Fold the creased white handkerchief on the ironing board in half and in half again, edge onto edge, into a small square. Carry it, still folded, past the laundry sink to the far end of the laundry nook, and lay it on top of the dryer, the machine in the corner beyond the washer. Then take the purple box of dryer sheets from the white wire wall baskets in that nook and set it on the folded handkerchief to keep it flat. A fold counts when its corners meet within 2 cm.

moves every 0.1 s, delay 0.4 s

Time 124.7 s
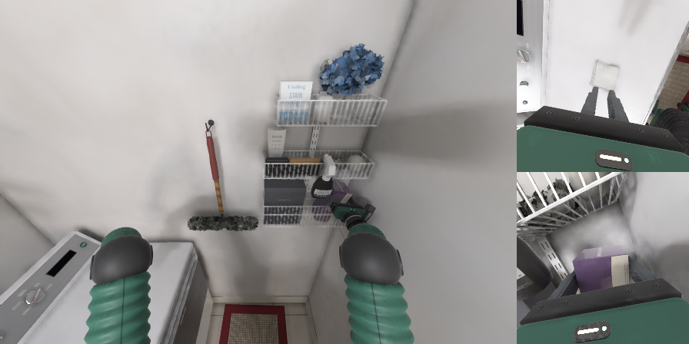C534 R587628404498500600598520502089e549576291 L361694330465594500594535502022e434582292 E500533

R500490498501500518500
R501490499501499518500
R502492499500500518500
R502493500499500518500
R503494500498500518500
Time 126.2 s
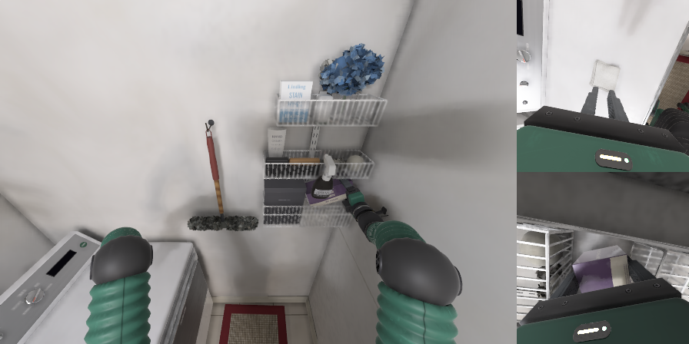C534 R592620405499506600537593495087e559569283 L361694330465594500594535502022e434582292 E500533

hold
hold
hold
hold
R500497498500500501500
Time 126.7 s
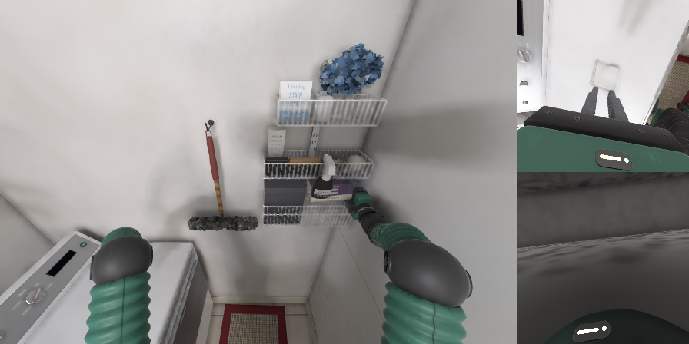C534 R596620404500503600512599497087e563570283 L361694330465594500594535502022e434582292 E500533

R499497498
hold
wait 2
R502498495502504506500
R505497491504507510500
R504497486504512509500
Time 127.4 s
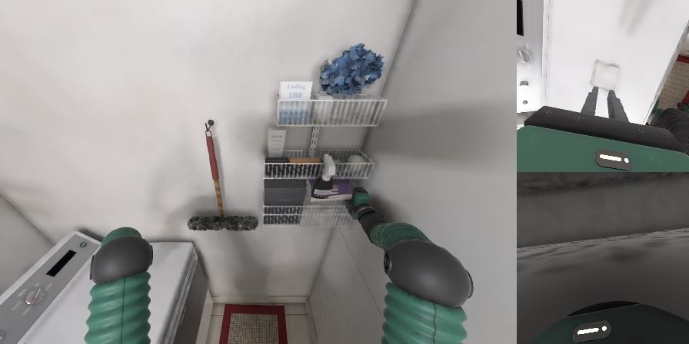C534 R595620404500504600512599496087e563569283 L361694330465594500594535502022e434582292 E500533

R503497482503516505500
R500497479502518503500
R498497478501518501500
R497498479500518500500
R498498480500518500500
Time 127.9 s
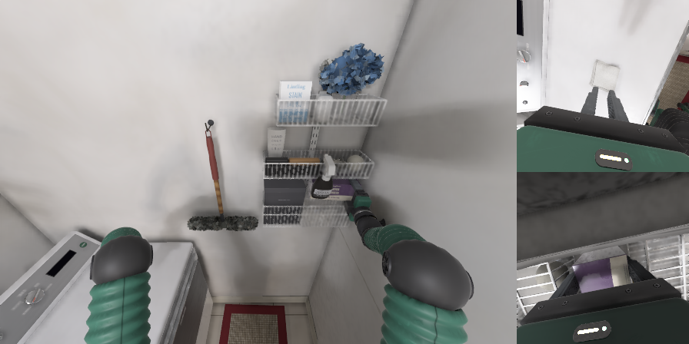C534 R597620401513500599501600499087e560568281 L361694330465594500594535502022e434582292 E500533

R499498481501519501500
R499498481501519501500
R498499481500518500500e477504504
R498499482500518500500
R498498482501519501500
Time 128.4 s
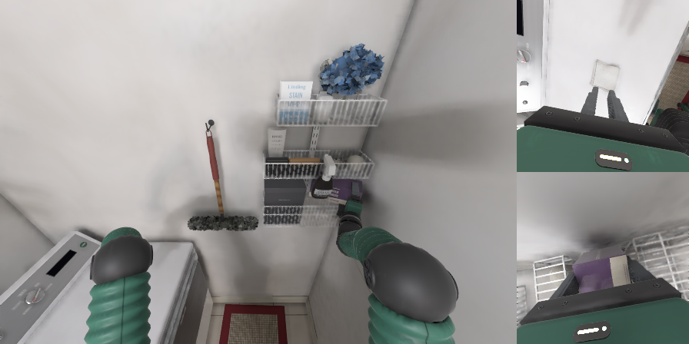C533 R597620391545500590500600500087e550564278 L361694330465594500594535502022e435582292 E500533

R498498482501519501500
R498500480501518500500
R499501477501518500500
R500502473501518500500
R502501469501517500500
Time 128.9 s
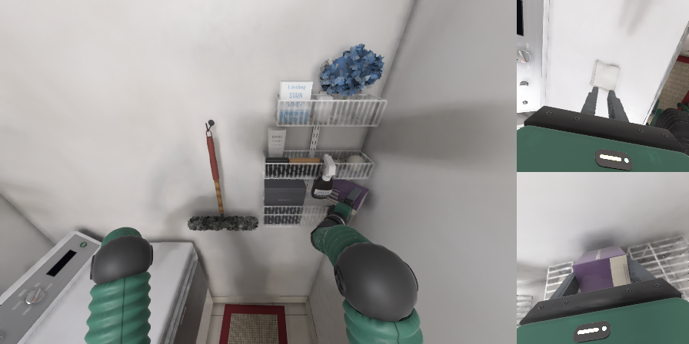C534 R596621382572501569499600500086e540565278 L361694330465594500594535502022e435582292 E500533

R502501466500515500500
R503501465500513500500
R504501466501509500500
R504501467501505500500
R503502468501500500500
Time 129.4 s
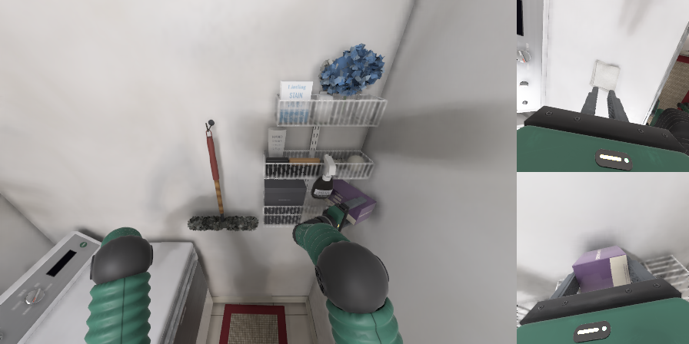C534 R596622369590501544499600500086e534568280 L361694330465594500594535502022e435582292 E500533

R502504470501496500500
R502505474501492499500
R501506478501490500500
R500504487
hold
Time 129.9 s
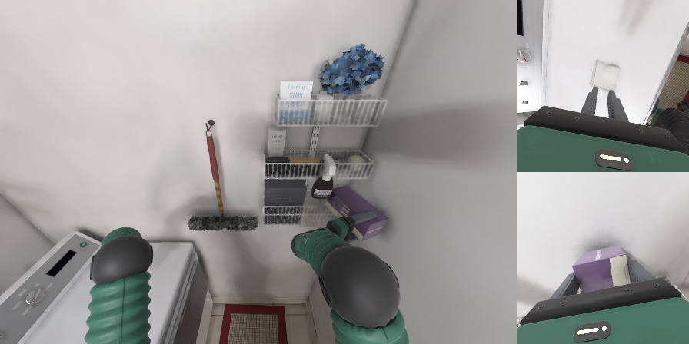C534 R597625352593501536499600500086e533565276 L361694330465594500594535502022e435582292 E500533

R501499499501500500500
hold
hold
R501497498
hold
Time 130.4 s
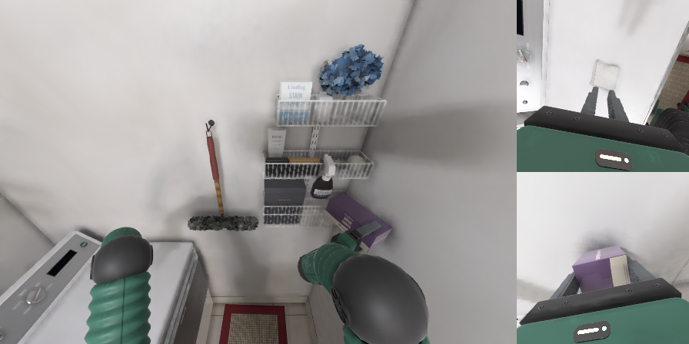C533 R597627346589501545499600500086e535561271 L361694330465594500594535502022e435582293 E500533

hold
R502498499
hold
hold
hold
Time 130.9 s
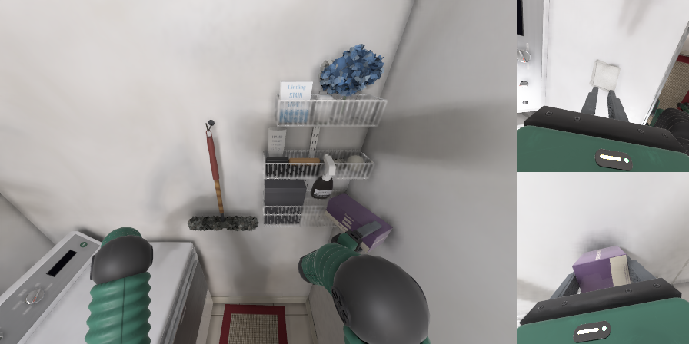C533 R597627345589500546499600500086e535561271 L361694330465594500594535502022e435582293 E500533

R495508492501501499500 L513492501499506499540
R488518487501502499500 L526486504498512497540
R481523487 L535483506497516497540
R476524489 L538482506497517497540
R473521495500499500500 L540481506496518496540
R473515500501496500500 L540481506496518496540
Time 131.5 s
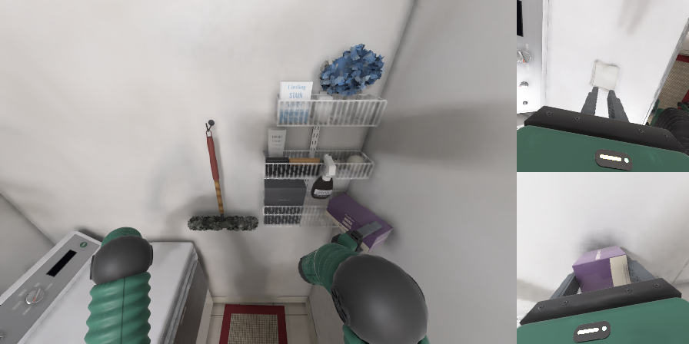C533 R597629345589500545500600500086e535562272 L363694330466594500594534499022e435581292 E500533

R475511504501491500500 L539481506497518496540
R476508506501487501500 L540481506497518496540
R476508507500486501500 L540480506496518496538
R472508508500487500500e497504504 L540480505496518496500
R468510510501487500500e499507508 L540480506497518496500
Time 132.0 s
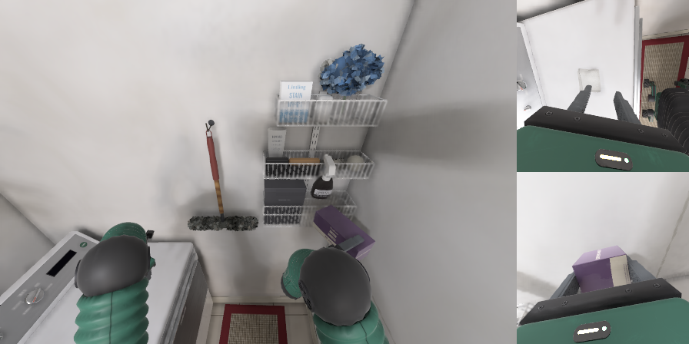C533 R584640341589499546501600500087e526569278 L382685335472596505591528468058e442571284 E500533

R466510511501486500500e498508508 L539481507497518496500
R465510511500486500500e499508509 L539481507496518496500
R465510510500486500500e499508510 L540481506496518496500
R466510510501486501500e497510510 L540481505497518496500
R466511510501486501500e496511509 L539481505497518496500
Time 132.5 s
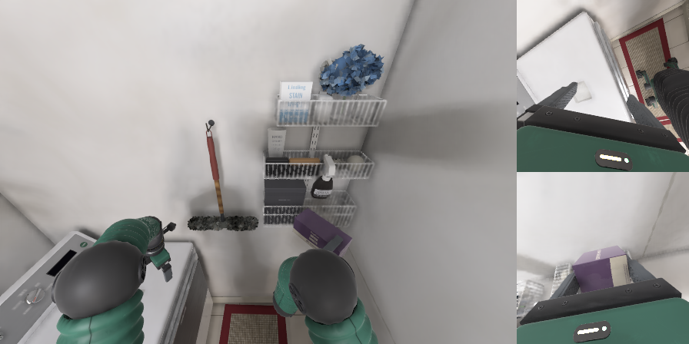C533 R569646346575499566501600500086e523571280 L403675339481598507577519439110e446564277 E500533

R468509509501487500500e499509510 L539481505497518496500
R471509508500487500500 L539481506497518496500
R472509507500486500500 L537483505496518496500
R472510507501486500500 L533485504496518496500
R469513507501486501500e496514510 L528487503497517496500
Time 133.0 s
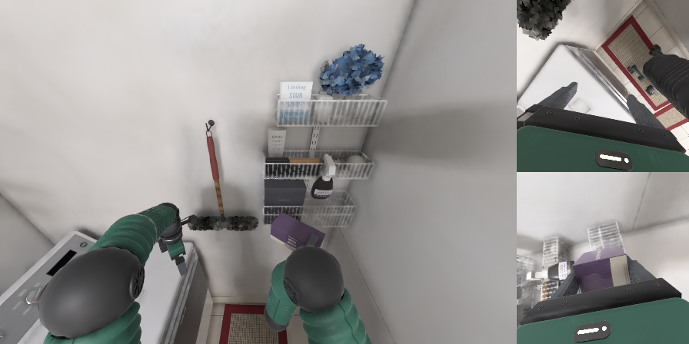C533 R550652352556499583501600500086e521576284 L423666343489599506553511416110e449561272 E500533

R466516508500487501500e497516512 L525489503497516496500
R465518507500487500500e496519513 L533489505498512497500
R465519507501487500500e493520512 L543489509499507499500
R467520506501487501500e494521512 L551491511
R470519505500487501500e497520511 L554495512500501500500
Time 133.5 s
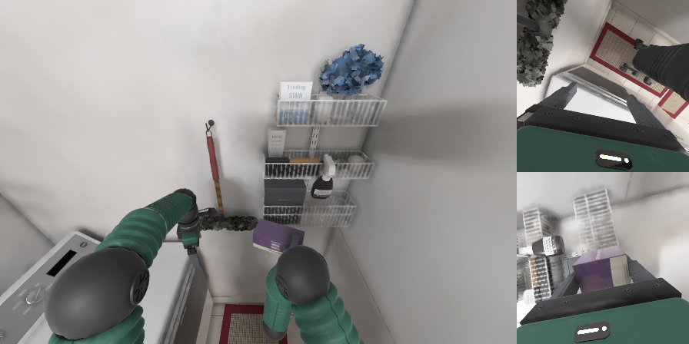C533 R535658356536499593501600501086e519582288 L439659346497600502526503404110e451562272 E500533

R471519504500486500500 L554499513
R471519504500486500500 L552501513
R475516503500488501500e499516508 L544501511
R480511502500491501500e502512507 L535501508
R486507501500493501500 L526500506
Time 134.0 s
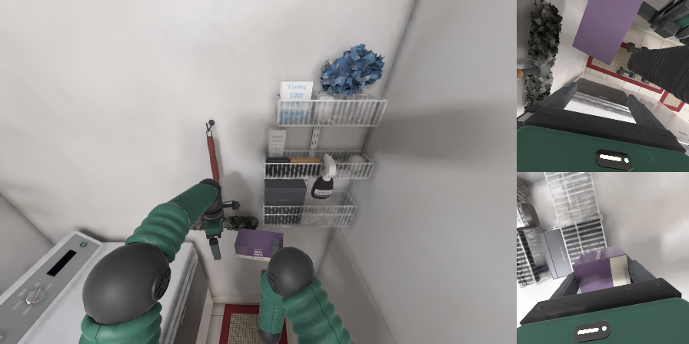C533 R515670360511499599501600501086e516592294 L463654352500600500511500401110e457565277 E500533

R489505500500495501500 L518500503
R494502499500497500500 L509499501
hold
hold
hold
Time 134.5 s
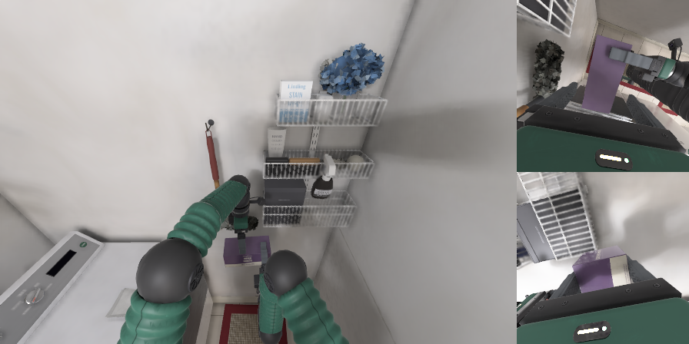C534 R503678361491500600501600501086e514600297 L483655358500600499511499401110e465572283 E500533

hold
R501498499500500502500 L500506498
L499515498
L498524498
L498529497e504506506
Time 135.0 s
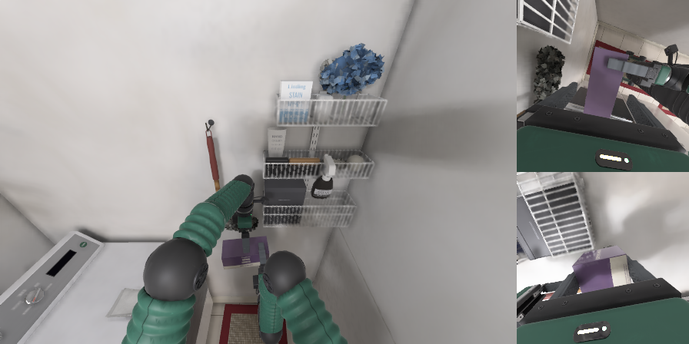C534 R501679362489500599501600500086e514601297 L485655359500600500511500401110e466573284 E500533

L498532497e504507506
R500497498 L498531497e503508507
L498527497
L499520497
L499514498
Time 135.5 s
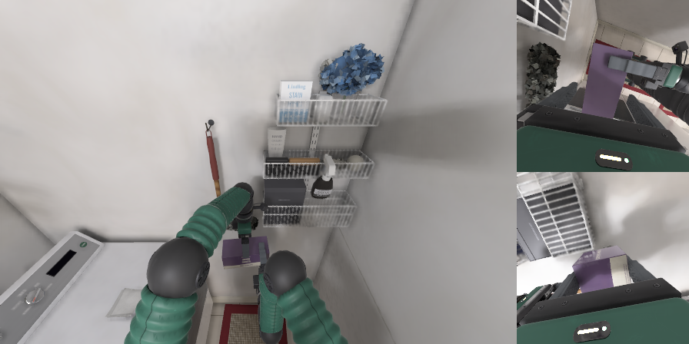C534 R501679362489500599500600500086e514601297 L485665359500600499511499401110e467574286 E500533

L499510498501500499500
hold
L500500498
hold
hold
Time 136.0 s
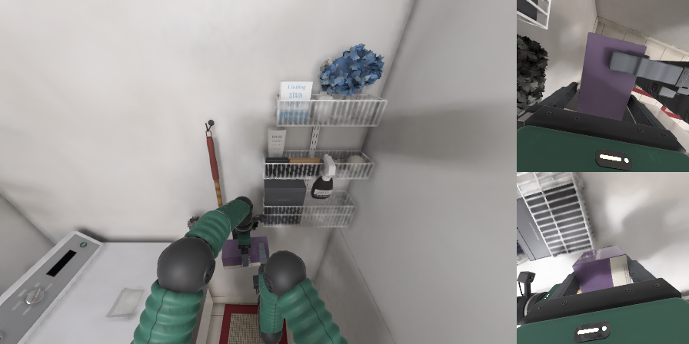C534 R501679362489500599500600500086e514601297 L484679358500600500511500401110e468578289 E500533

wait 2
L501498499500500500495
hold
L500498498500500500495
L500498498500500500495
hold
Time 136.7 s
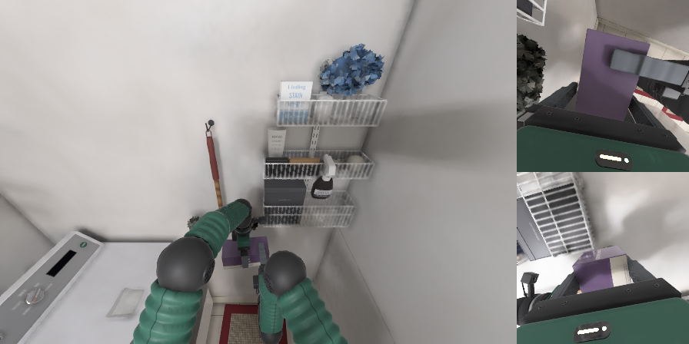C534 R501679362489500599500600500086e514601297 L484680358501600500511500401110e467578289 E500533

L500499499500500500495
hold
L501498498500500501495
L501498498
L500498498501500500495
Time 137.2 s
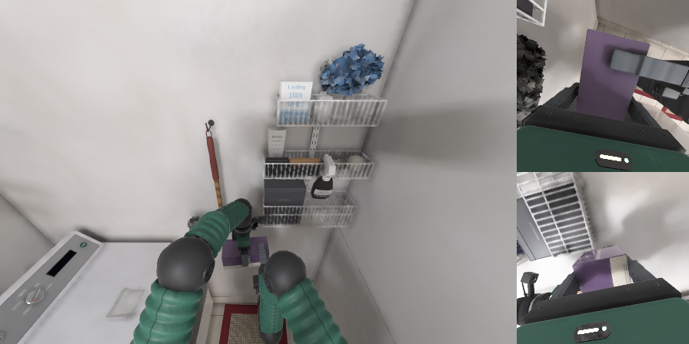C534 R501679362489500599500600500086e514601297 L484680358501600500511500401095e467578289 E500533

hold
L500498498500500500495
hold
hold
hold
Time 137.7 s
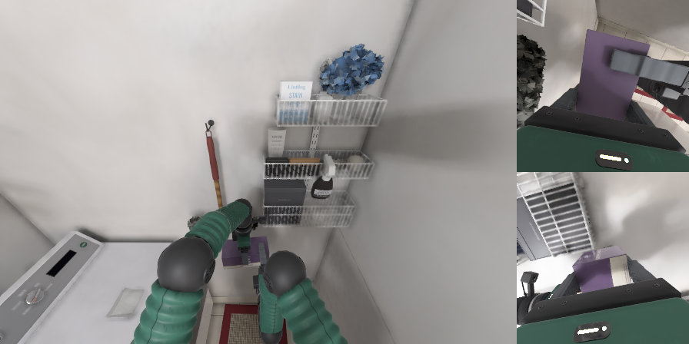C534 R501679362489500599500600500086e514601297 L484680358500600500511500401085e467578289 E500533

hold
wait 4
R501499499500500500524
L500498498
hold
R500498498
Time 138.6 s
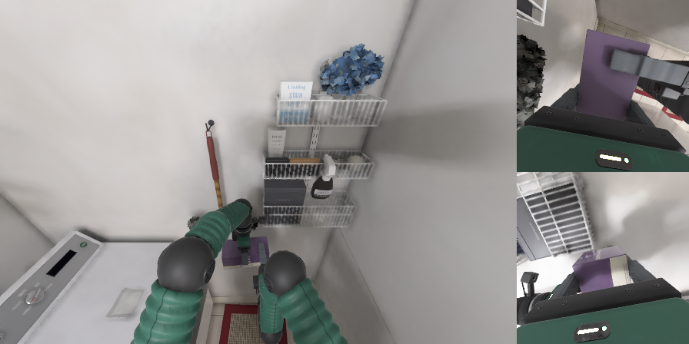C534 R501679362489500599500600500086e514601297 L484680358500600500511500401085e468578289 E500533

L500497499500500500495
hold
R504499498
R512499497
R521498496
R529498495
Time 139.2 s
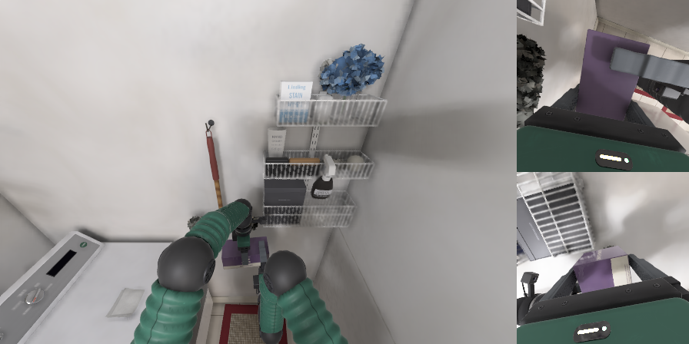C534 R501679362489500599500600500110e514601297 L483680358500600500511500401084e467578289 E500533

R530498495
R526499495 L501497498
R520498496
R515498497
R509498498
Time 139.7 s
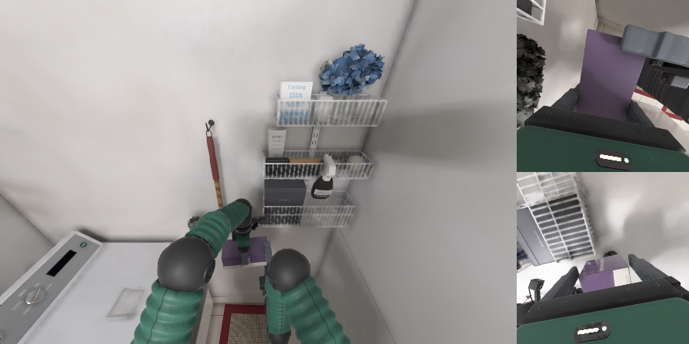C534 R509679361489500599500600500110e517601299 L483680358500600500511500401084e468578289 E500533

R504499498
hold
hold
hold
hold
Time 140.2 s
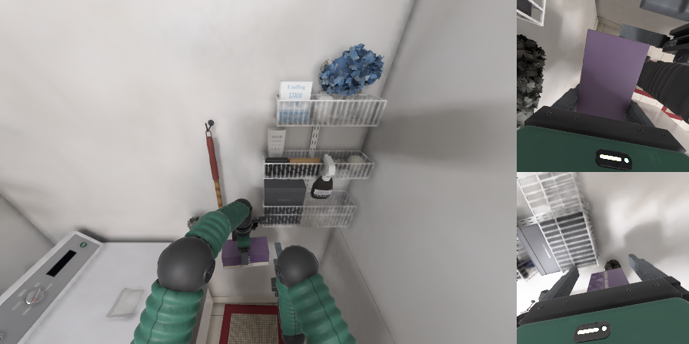C534 R518679360488500599500600500110e521601301 L483680358500600500511500401084e467578289 E500533

hold
R499499499
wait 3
L489499496
L476501494
L461502491500501500500
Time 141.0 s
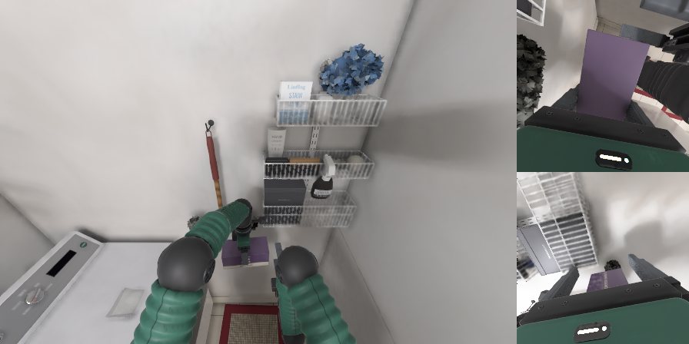C534 R518679360489500599500600500110e521602301 L483680358500600500511500401084e467578289 E500533

L452503489500502500500
R499498498 L448503488
L448503488500501500500
L448503488
L449503489500501500500
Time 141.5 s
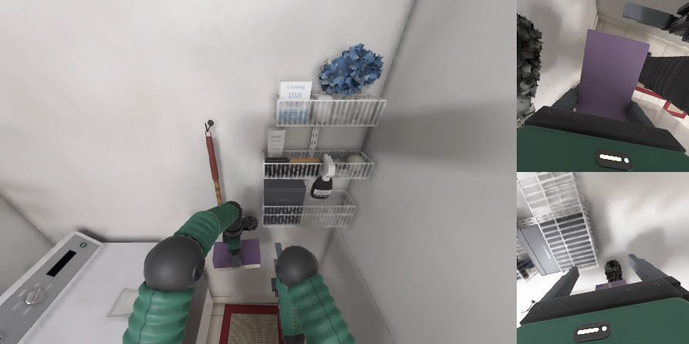C534 R518679360489500599500600500110e521602301 L472682356500600500510500400084e463576288 E500533

L449503489
L449504489500501501500
L449504488500501501500e481502500
L450503489500501501500
L450503488500501500500
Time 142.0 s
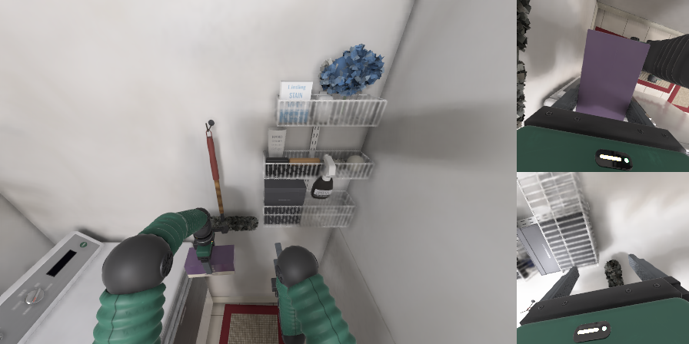C534 R519679360489500599500600500110e521602301 L445685350501600500508500400084e451572285 E500533

L450503488500501500500
L449503489500501500500
L449503489501501501500
L450505489501502501500
L451506489
